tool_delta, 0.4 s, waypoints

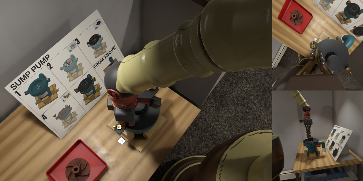R -32 746 252, 0 100 0, 3 0 100, 0. Camera 942, 0 90 44, 100 1 0

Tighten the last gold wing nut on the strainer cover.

R520489485500500500525
